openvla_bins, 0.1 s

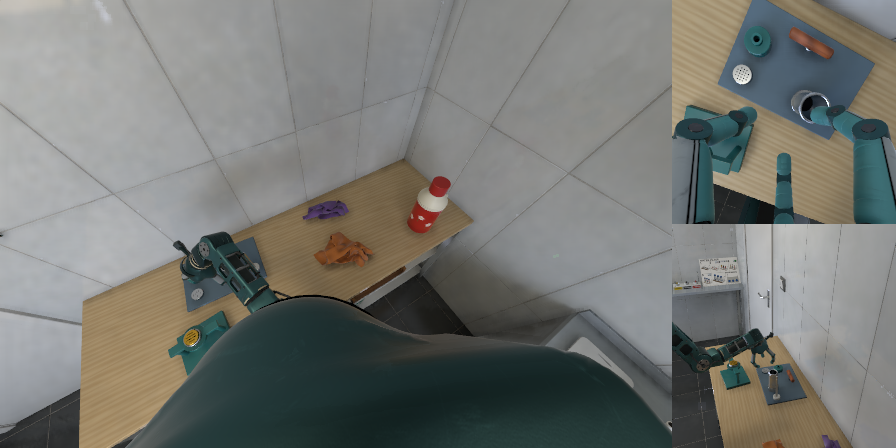R -428 167 772, -22 39 89, 90 -28 34, 68, tips 0 -42 153, 36 21 152, -36 21 153. Base. Camera 923, 0 -55 -84

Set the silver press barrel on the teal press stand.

131 119 136 128 129 129 117 128 128 128 128 128 128 128 128 128 128 128 128
